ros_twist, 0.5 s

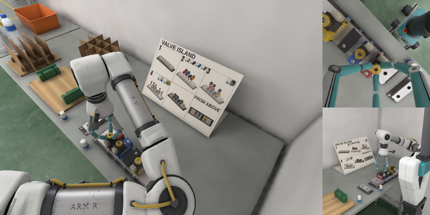R 381 -152 111, 0 0 -100, -25 97 0, 20, tips 0 -16 199, 14 8 199, -14 8 200. Base. Camera 215 -532 696, 51 42 -75, 65 -76 2

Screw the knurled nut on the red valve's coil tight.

twist: {linear: {x: 0.000, y: 0.000, z: 0.000}, angular: {x: 0.00, y: 0.00, z: -0.02}}
gripper: {position: 0.027}
thumb: {thumb_x: 0.000, thumb_y: -0.022, thumb_z: 0.004}
index: {index_x: 0.030, index_y: 0.015, index_z: 0.008}
middle: {middle_x: -0.026, middle_y: 0.017, middle_z: 0.008}
cmd_vel: {linear: {x: 0.000, y: 0.000}, angular: {z: 0.000}}
